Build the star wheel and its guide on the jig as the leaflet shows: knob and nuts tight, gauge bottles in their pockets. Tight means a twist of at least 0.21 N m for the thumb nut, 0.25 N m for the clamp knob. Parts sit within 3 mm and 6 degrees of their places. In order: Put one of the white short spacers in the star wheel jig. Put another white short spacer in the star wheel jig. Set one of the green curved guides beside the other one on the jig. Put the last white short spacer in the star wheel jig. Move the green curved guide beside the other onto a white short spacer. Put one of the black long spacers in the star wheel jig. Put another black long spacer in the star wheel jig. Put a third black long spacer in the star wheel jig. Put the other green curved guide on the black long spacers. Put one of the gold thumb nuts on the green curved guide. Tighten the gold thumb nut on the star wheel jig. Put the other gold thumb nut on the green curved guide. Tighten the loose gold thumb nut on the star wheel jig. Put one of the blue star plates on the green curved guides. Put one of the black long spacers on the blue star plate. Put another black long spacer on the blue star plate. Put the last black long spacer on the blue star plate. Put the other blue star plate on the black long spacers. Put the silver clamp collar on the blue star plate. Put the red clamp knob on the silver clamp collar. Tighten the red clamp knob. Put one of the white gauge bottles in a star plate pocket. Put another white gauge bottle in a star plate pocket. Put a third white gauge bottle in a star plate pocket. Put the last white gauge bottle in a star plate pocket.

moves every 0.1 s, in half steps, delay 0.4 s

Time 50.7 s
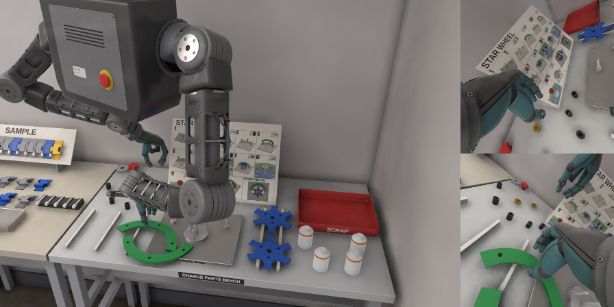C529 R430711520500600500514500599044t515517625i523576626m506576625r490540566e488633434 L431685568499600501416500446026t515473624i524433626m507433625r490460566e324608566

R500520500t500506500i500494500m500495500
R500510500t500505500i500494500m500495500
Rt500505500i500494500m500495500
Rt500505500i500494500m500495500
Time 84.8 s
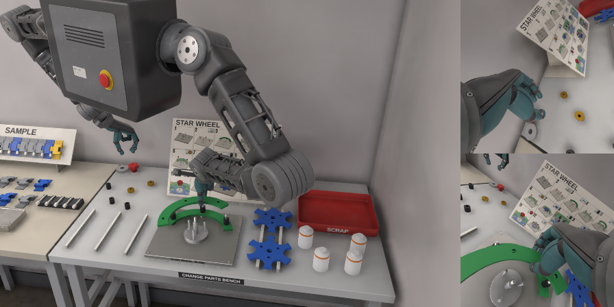C529 R477691520492600502510499599024t515527624i524566625m507567625r490542556e525612423 L400685592500600499416499446026t515473624i524433626m507433625r490460566e324566597

R505538506498512499500
R499526502
R498510499
hold
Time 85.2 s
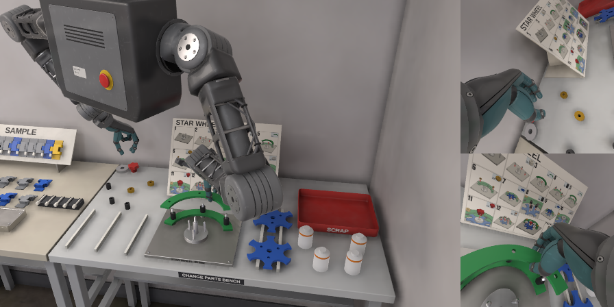C529 R486694527492600504556501583024t515527624i524566625m507567625r490542556e511621423 L399685592500600500416499446026t515473624i524433626m507433625r490460566e324566597

hold
hold
R499504502
R499510502501500502500
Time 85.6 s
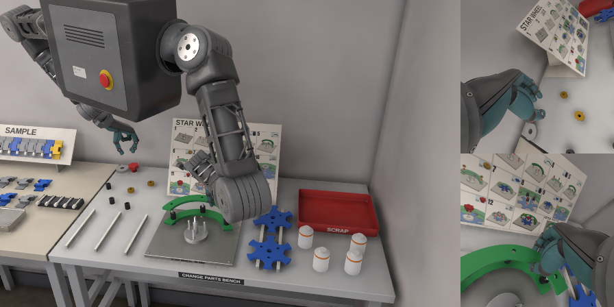C529 R487699527493600504560501580024t515527624i524566625m507567625r490542556e507623424 L399685592500600500416499446026t515473624i524433626m507433625r490460566e324566597

R501512502
R502510501
R500510500499500502500
R500512500
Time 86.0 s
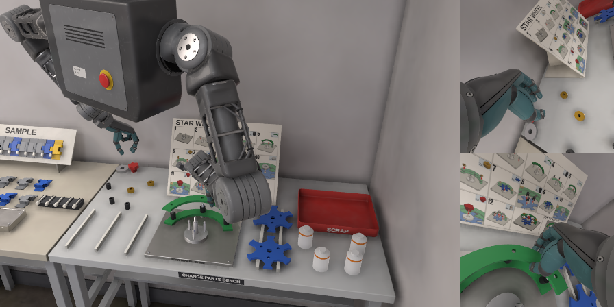C529 R487700528492600504560502580024t515527624i524566625m507567625r490542556e507624424 L399685592500600500416499446026t515473624i524433626m507433625r490460566e324566597

R500512500
R500510500
R500506500
R500502500
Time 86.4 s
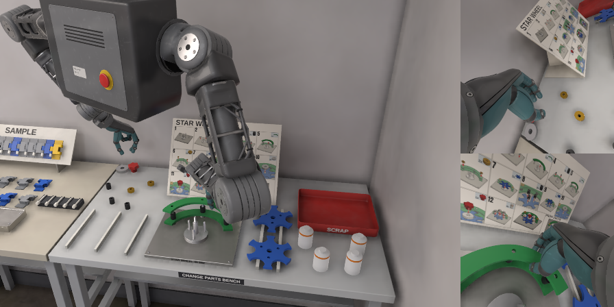C529 R487702528491600504560502580024t515527624i524566625m507567625r490542556e507624425 L399685592500600499416499446026t515473624i524433626m507433625r490460566e324566597

R500500500
hold
hold
R500504500
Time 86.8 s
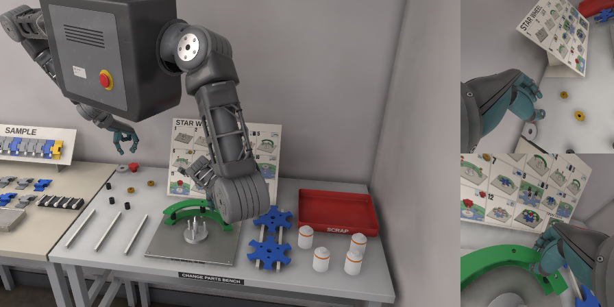C529 R487704528491600504560502580024t515527624i524566625m507567625r490542556e506624425 L399685592500600499416499446026t515473624i524433626m507433625r490460566e324566597

R499508502
R499508502
R500506500
R501504498e504498501
R501504498t504527490r500501500e506498502
R501504498501500498500e504500501
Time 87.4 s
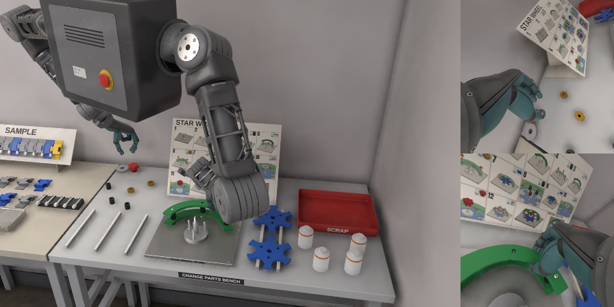C529 R487705528491600504560502580024t515527624i524566625m507567625r490542556e506625426 L399685592500600499416499446026t515473624i524433626m507433625r490460566e324566597

R502504501
R500504500
R500504500
hold
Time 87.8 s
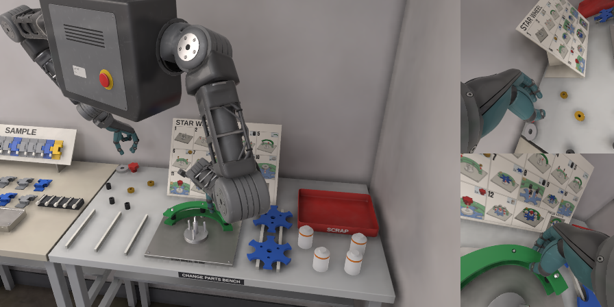C529 R487706528491600504560502580024t516527624i524566625m507567625r490543556e507625426 L399685592500600500416499446026t515473624i524433626m507433625r490460566e324566597

hold
hold
Rt501516496i498492498m499492497
Rt500501500i500499500m500499500
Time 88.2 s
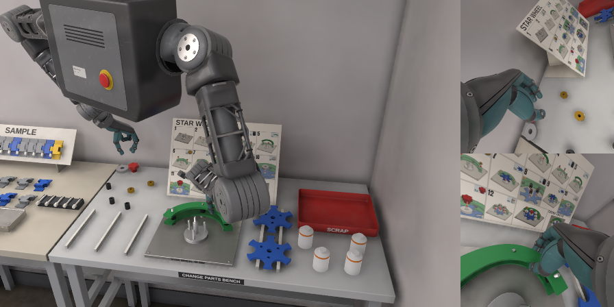C529 R487707528492600504560501580025t516526624i524566625m506567625r490543556e507625426 L399685592500600499416499446026t515473624i524433626m507433625r490460566e324566597

Rt500498500i500502500m500502500
Rt500497500i500504500m500504500
Rt500494500i500507500m500507500r500499502
Rt500494500m500506500r500499505
Rt500497500i500503500m500503500r500499505
Rr500499505
Rr500499505
Rr500499504
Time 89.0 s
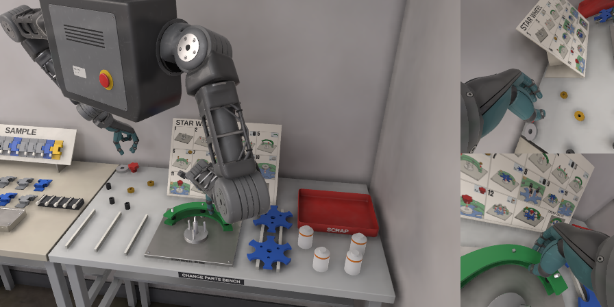C529 R487707528492600504560501580033t515523625i524571625m506571625r490543557e507625426 L399685592500600499416499446026t515473624i524433626m507433625r490460566e324566597

hold
Rr500499501
hold
R502492501 L504506499t500507500i500493500m500492500
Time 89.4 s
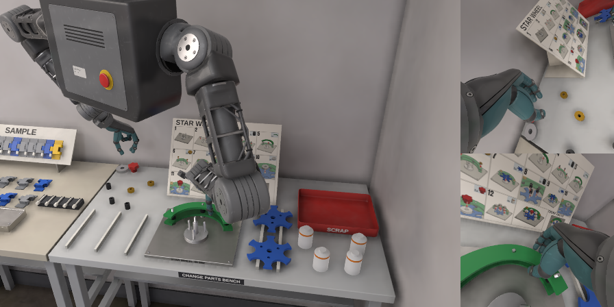C529 R487707528492600504560502580040t515519624i524574625m506574625r490541563e507625426 L399685592500600499416499446026t515473624i524433626m507433625r490460566e324566597

R504472501 L515518498502498501500e461554434
R521456498498500499500 L531534493500494500500t500506500e460590411
R555452498499500498500 L547546489500490500500
R587454503497500495500 L561558491501490498500
R606458502497500495500 L564568490501490498500
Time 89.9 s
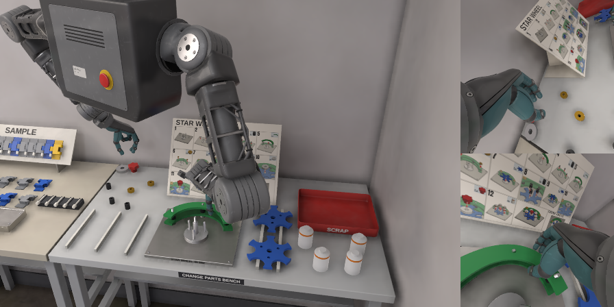C529 R487706528492600504560501580040t515519625i524574625m506574625r490540566e507625426 L400685592499600500416499446029t515475624i524431626m507431625r490460566e323567596

R615464501497500495500 L560572489500490500500
R620470503497500495500 L548568492502490501500
R613474505497500495500e571450507 L533556495502492501500
R599478503 L516544496500494500500
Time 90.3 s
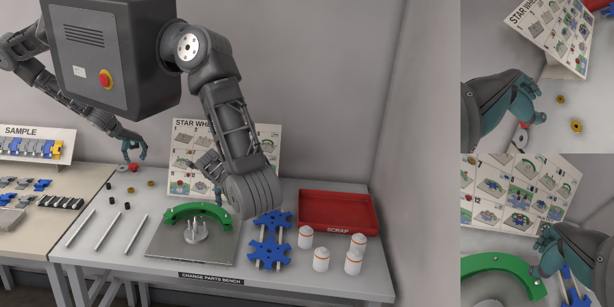C529 R500696528494600503560502580040t515519625i524574625m506574625r490540566e518618424 L410697591500600500420500440040t515481624i524426626m507425625r490460566e319596575

R581484501499500498500 L506530500
R559490499499500498500 L500516500500498500500
R537494501
R518498501
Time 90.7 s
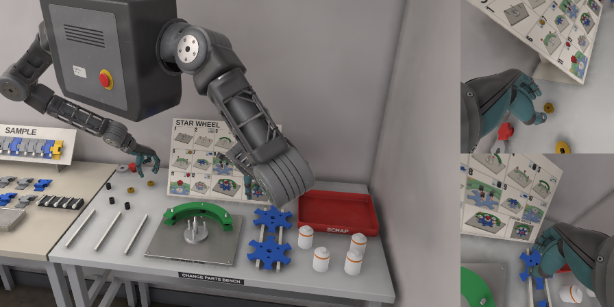C529 R522691528497600501560501580040t515519625i524574625m506574625r490540566e530610424 L418709589499600501424500435040t515481624i524426626m507425625r490460566e325609567

hold
hold
R498500499
hold
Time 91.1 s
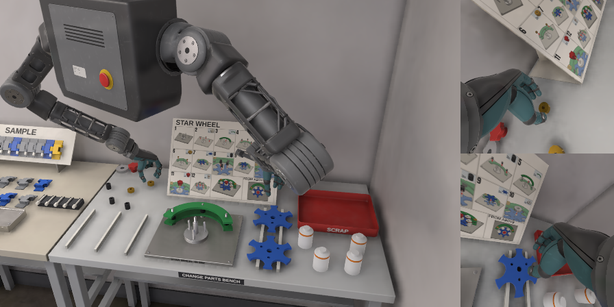C529 R536688528499600500560501580040t515519625i524574625m506574625r490540566e537604425 L419713589499600500425500434040t515481624i524426626m507425625r490460566e327612565

L500502500
L501514498
L502530499501500498500t500495500i499506500m500505500
L502530499
L500522500t500495500i500506500m500505500
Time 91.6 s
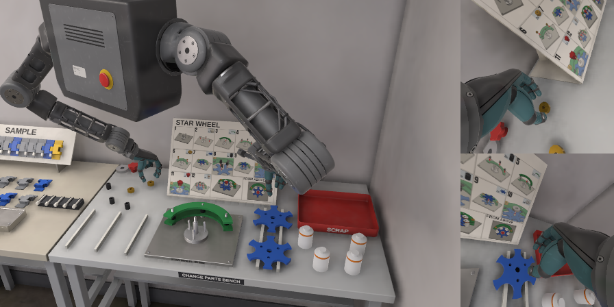C529 R536688528499600500560501580040t515519625i524574625m506574625r490540566e537604425 L419713589499600500425500434040t515481624i524426626m507425625r490460566e327612565

Lt500496500i500506500m500505500
L500504500t500496500i500506500m500505500
Lt500496500i500506500m500505500
Lt500501500i500502500m500505500
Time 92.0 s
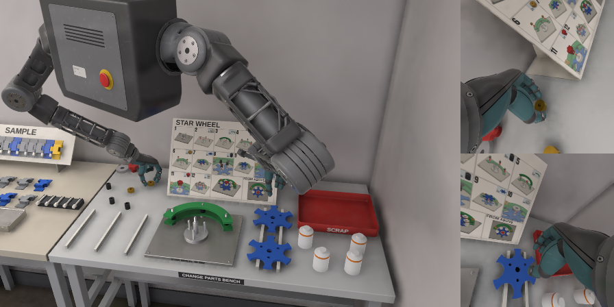C529 R536688528499600500560501580040t515519625i524574625m506574625r490540566e537604425 L419718589500600501425500434031t515476624i523431626m507430625r490460566e329615562

Lm500505500
Lt500497499i500503499m499500500
L498498499t501491498i499505498m500500499r500500499
L498480499t501488498i499506499m500502499r500500497
